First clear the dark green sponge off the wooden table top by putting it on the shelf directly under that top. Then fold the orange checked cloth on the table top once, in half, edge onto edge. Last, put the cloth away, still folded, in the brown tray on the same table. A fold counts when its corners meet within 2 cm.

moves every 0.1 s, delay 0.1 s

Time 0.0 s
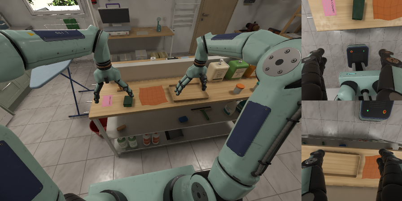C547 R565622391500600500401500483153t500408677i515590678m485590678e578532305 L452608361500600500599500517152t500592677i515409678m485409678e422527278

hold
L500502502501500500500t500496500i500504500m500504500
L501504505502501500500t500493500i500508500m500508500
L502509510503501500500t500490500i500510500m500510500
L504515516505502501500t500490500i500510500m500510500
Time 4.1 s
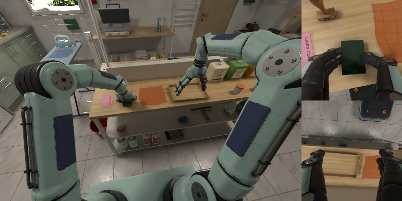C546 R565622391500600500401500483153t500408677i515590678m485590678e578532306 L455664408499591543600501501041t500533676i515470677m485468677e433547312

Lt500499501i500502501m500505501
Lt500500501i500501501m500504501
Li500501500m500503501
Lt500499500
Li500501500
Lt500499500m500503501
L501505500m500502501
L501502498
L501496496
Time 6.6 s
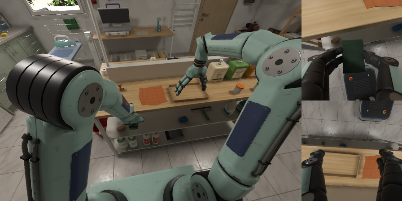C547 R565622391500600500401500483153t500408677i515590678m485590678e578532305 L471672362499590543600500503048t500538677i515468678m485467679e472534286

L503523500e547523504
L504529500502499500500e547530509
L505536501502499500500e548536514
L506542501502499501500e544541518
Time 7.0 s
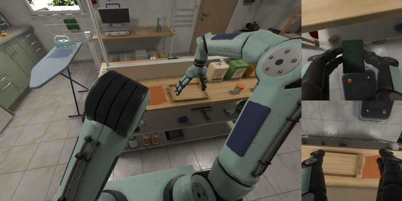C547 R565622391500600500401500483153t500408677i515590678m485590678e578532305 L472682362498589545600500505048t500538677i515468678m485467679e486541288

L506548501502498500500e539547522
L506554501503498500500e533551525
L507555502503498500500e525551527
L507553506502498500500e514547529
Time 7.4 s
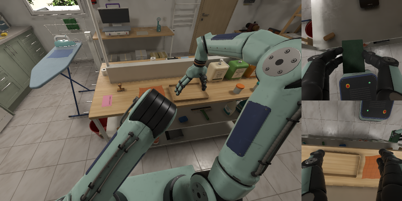C547 R565622391500600500401500483153t500408677i515590678m485590678e578532305 L475703363496588547600500508048t500538677i515468678m485467679e503560297

L505549513501498500500e501542532
L503545522e492538534
L502540532500498499500
L501537539499498499500
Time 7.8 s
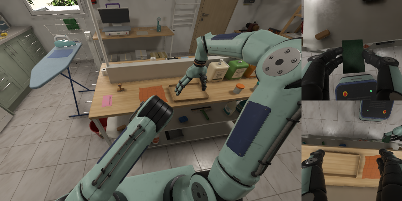C547 R565622391500600500401500483153t500408677i515590678m485590678e578532305 L477725372494587548599501511048t500538677i515468678m485467679e504582313

L500535542498498499500
L499534543498498500500
L499534543499498500500
L500534541499498499500
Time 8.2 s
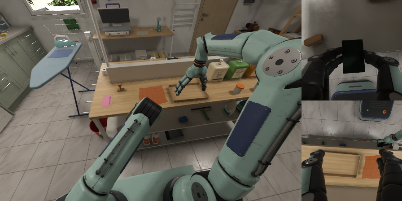C547 R565622391500600500401500483153t500408677i515590678m485590678e578532305 L476740390493589546599501514048t500538677i515468678m485467679e496597325

L499532538499498499500
L498529533498499499500
L499527526
L499523519498500499500
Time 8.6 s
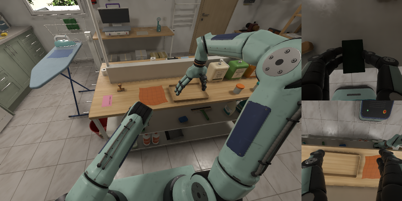C547 R565622391500600500401500483153t500408677i515590678m485590678e578532305 L476753404493590543599500516048t500538677i515468678m485467679e487612333

L499519513
L498514508499500500500
L499511504
L500508502
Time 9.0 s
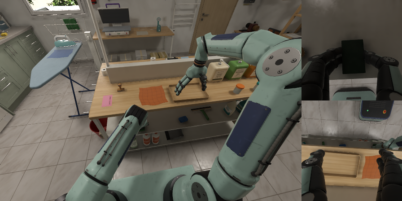C547 R565622391500600500401500483153t500408677i515590678m485590678e578532305 L475759408493591541599501516047t500537676i515468678m485467678e483619335

L499507501
L499507501
hold
hold
Lt500499500i500500501m500500501
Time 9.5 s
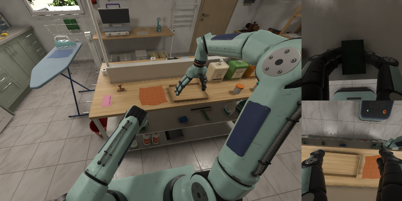C546 R565622391500600500401500483153t500408677i515590678m485590678e578532306 L475759409492591541599501517047t500537676i515468678m485467677e483620335

Lt500506501i500492501m500492502
Lt500514500i500483500m500483501
Lt500516500i500481500m500479501
Lt500514499i500485499m500477501
L497506499t500507500m500477501
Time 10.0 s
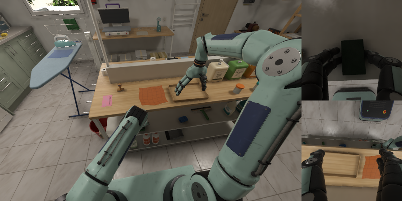C547 R565622391500600500401500483153t500408677i515590678m485590678e578532305 L476759409492591541599501516074t500552677i515450679m485460677e483620335

Lt500502500i500497500m500478501
R500500500 Lm500480501
Lm500483501
Lm500486501
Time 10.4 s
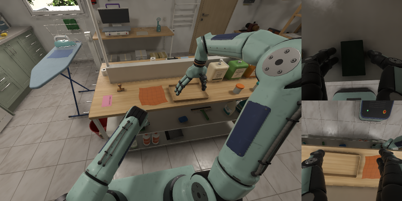C547 R565622391500600500401500483153t500408677i515590678m485590678e578532305 L476759409492591541599502516088t500556677i515445678m485445677e483620335

hold
hold
R499500501 L497504497m500492501
L498502497m500493501
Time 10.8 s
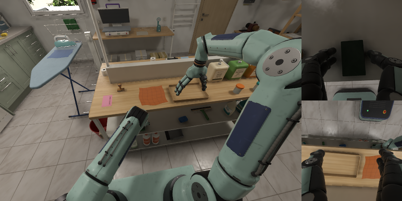C547 R565622391500600500401500483153t500408677i515590678m485590678e578532305 L476759409491591541599502516090t500556677i515445678m485441678e484620335

L498496495m500496501
L499488494m500499500
L502479492501500498500m500505500
L503474487m500508500
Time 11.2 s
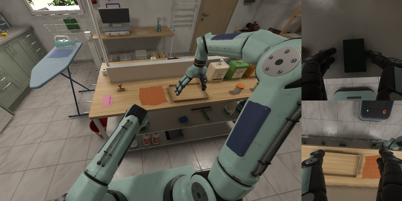C547 R565622391500600500401500483153t500408677i515590678m485590678e578532305 L476755407493591542599500516092t500556677i515445678m485438678e484614334

L503474479m500508500
L504476470
L506479462e525471481
L508480456
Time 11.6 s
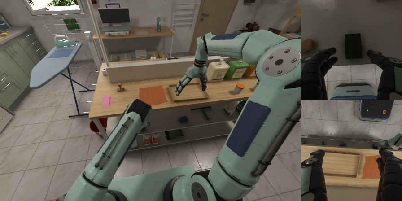C547 R565622391500600500401500483153t500408677i515590678m485590678e578532305 L477746397493590542599500516088t500556677i515445678m485445678e488604331

L508481453
L507482452
L507483454
L507485459
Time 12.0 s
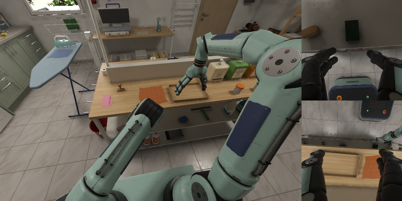C547 R565622391500600500401500483153t500408677i515590678m485590678e578532305 L481737375493590542599499516088t500556677i515445678m485445678e502591318

L506488467e518487479
L504492477
L502495487
hold
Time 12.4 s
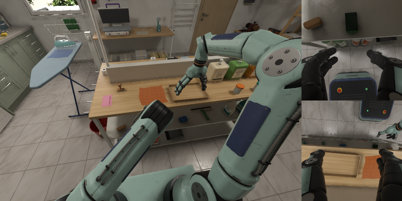C547 R565622391500600500401500483153t500408677i515590678m485590678e578532305 L483732365493590542599500517088t500556677i515445678m485445678e507586312

hold
hold
Rt500503500i500497500m500497500 L501496500500502501500
Rt500506500i500494500m500494500 L501489499500504502500
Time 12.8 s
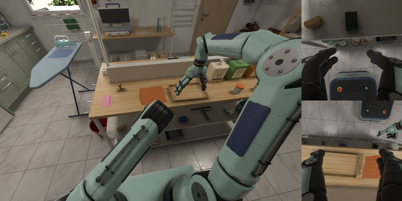C547 R565622391500600500401500483153t500408677i515590678m485590678e578532305 L483732364493591542599500516088t500556677i515445678m485445678e507586312

Rt500509500i500491500m500491500 L502479499499508503500
Rt500510500i500490500m500490500 L502470500499511503500
Rt500510500i500490500m500490500 L502462500499514504500
Rt500508499i500490499m500490499 L502457499499516505500
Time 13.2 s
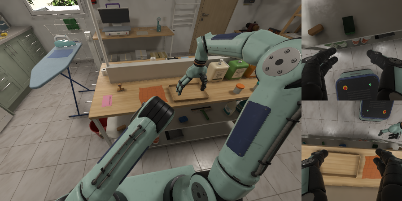C547 R565622391500600500401500483133t500421677i515577679m485577679e578532305 L484720364495591542600505500088t500556677i515445678m485445678e504574307

Rt500506499i500490499m500490499 L503455499498518506500e484458482
Rt500506500i500490500m500490500 L504455499498518506500e481459481
R498502500500502500500t500506500i500490500m500490500 L503455500499517506500
R495504500501505501500t500508500i500489500m500489500 L503455499499517506500
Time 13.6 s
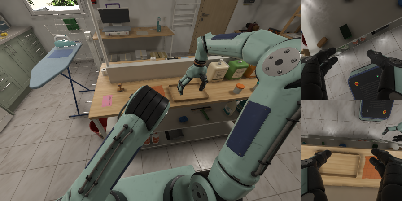C547 R565622391500600500401500484115t500429677i515566678m485566678e578532305 L485704364498591541597512478088t500556677i515445678m485445678e499561302

R491508501501509502500t500508500i500495500m500495500 L503455500498517506500
R488512502501512502500t500509500i500495500m500495500 L503455500498517506500
R484516503502515503500t500508500i500496500m500496500 L503455500498517506500
R482517503502518504500t500499500i500497500m500497500 L503455499498517506500
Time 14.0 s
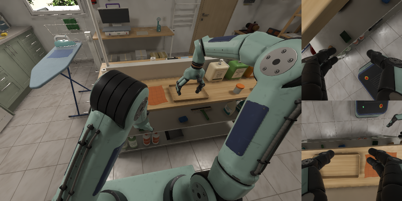C547 R561626391498600501400498498096t500439677i515557678m485557678e577533306 L486685363500592540587520454088t500556677i515445678m485445678e485545294

R481517502502519504500t500508500i500490500m500490500 L504455499498517505500
R481518503502519504500t500499500i500499500m500499500 L504456500498517505500
R480519503503519504500t500503500 L503458503498517506500
R481519503503519504500t500501500 L503463505498517506500
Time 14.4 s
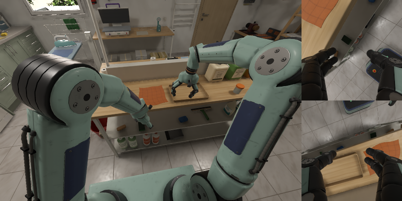C547 R552635393493600506405491528088t500442677i515553678m485553678e575533308 L488664363503593537568526431088t500556677i515445678m485445678e459531287

R481518502502519504500 L503473511498517506500
R481518503502519504500 L503483517498517505500
R481518504502519504500 L503492523498517505500
R481519503502518504500 L502497526498517506500
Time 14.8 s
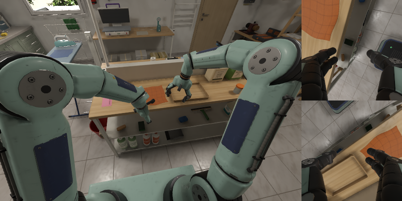C547 R544643394490599511417486553088t500444677i515554678m485554678e572534310 L489655370504594534547529416088t500556677i515445678m485445678e449531291

R480518502503518504500 L502500527497517506500
R481518502503519503500 L502501528498517506500
R482518504502519503500 L502502528498517505500
R483518506502518504500 L501503528498517505500
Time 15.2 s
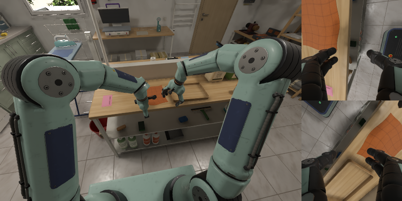C547 R537650396489598517432480571088t500444677i515554678m485554678e569534312 L490655380503595530525529407088t500556677i515445678m485445678e447536298

R487519509502516504500 L499506528498516505500
R489519511502514503500 L499509527499515505500e497519524
R494517513502512502500 L498511524499512504500e498519522
R496514513501510502500 L497511520499510503500e499516518
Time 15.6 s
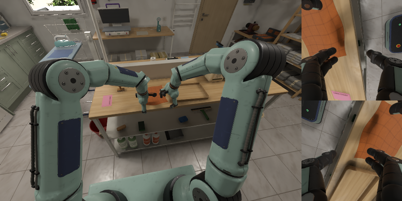C547 R531658400489597521451476584088t500444677i515554678m485554678e563536317 L490658391503596527501527404088t500556677i515445678m485445678e445544309

R498510510501507501500 L498509514500507503500e500512512
R499506507501504501500 L499505509501505502500e500507507
R499503503
L500500501
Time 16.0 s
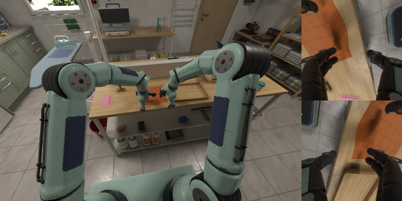C547 R531662404489597523460474588088t500444677i515554678m485554678e560539321 L489662396502597526491526404088t500556677i515445678m485445678e445549315

hold
hold
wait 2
Le491504504
Le484507507
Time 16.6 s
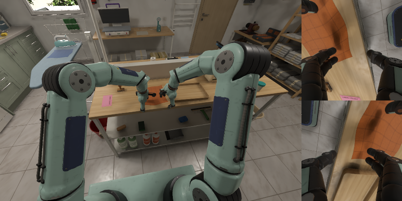C547 R531662404489597523460474588088t500444677i515554678m485554678e560539321 L489662397502596526491526404088t500556677i515445678m485445678e444550315

Le483508508
Le484508507
Le485509507
Le485509507
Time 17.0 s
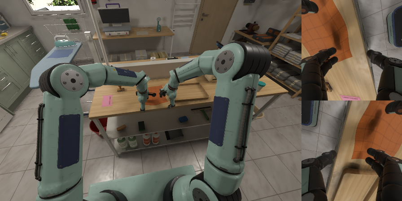C547 R531662404489597523460474588088t500444677i515554678m485554678e560539321 L489662397502597526491526404088t500556677i515445678m485445678e437553318

Le485510507
Le485510507
hold
hold
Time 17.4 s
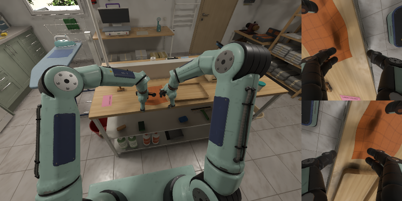C547 R531662404489597523459474588088t500444677i515554678m485554678e560539321 L489662397502596526491526404088t500556677i515445678m485445678e432556320

hold
R500502500t500499500i500502500m500502500 L500502499t500501500i500499500m500499500
R500504500 L500505499
R501508499 L500508499
R502511499 L501511499t500501500
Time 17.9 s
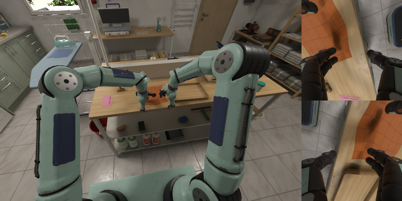C547 R531663404489597523459474588090t500443677i515555678m485555678e560540322 L489663396502596526491526404089t500557677i515445678m485445678e432557321

R502514498 L501513498
R501514498 L501514498
R501513499 L500512499
R501510500 L500510500
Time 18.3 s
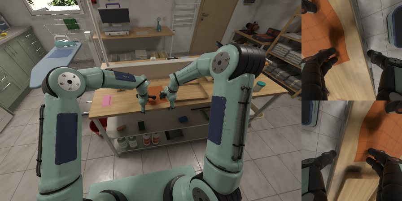C547 R531668403489597523460474588090t500443677i515556678m485556678e559542325 L489668396502597526491526404090t500557677i515445678m485445678e433559322

R500508500 L500508500
R500508500 L499509500499499500500i500499500
R500509500 L499509500
R500509500 L499510500
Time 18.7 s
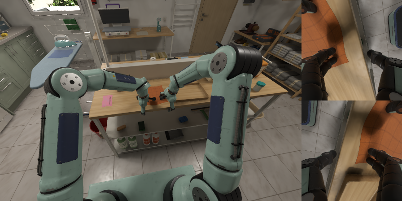C546 R531670404488596525460473587091t500443677i515556677m485556678e559542326 L489670396502596528492528404091t500557677i515444678m485444678e433559323

Lm500501500
Ri500499501m500499501
hold
Lm500502501
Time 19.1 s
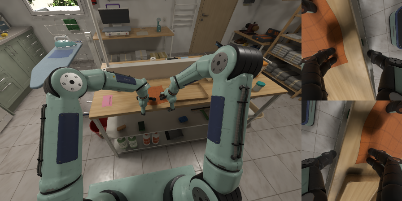C546 R531670404488596526460471587091t500443677i515557677m485557677e560542326 L489670396503596529492529405091t500557677i515443678m485443677e433559323

Ri500498502 Lm500503501
R500506500t500503500i500495501m500495501 L499507500t500497500i500504501m500505501
R500504498497500499500t500507500i500492501m500492501 L500504499497500500500t500493500i500508501m500508501
R499503497498500499500t500510500i500489500m500489500 L500503498498500500500t500490500i500511500m500511500
R499503495t500511500i500494500m500488500 L501503496t500489500i500512500m500512500
R500503494499500499500t500499500i500501500m500488500 L501503494498501501500t500489500i500512500m500499500
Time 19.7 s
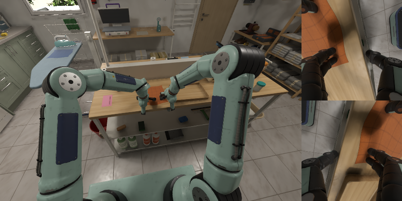C547 R531670403488596527460470587081t500450677i515553678m485553678e560541324 L490670396503596529492530405080t500549677i515447678m485446678e433558322

R500504494m500488500 L501504495499500501500t500489500i500512500m500497500
R500504495499500500500m500488500 L501504495500500500500t500502500i500512500
R500503494499500501500m500488500 L501504495i500512500
R500503494500500501500m500488500 L501504496500501500500i500512500
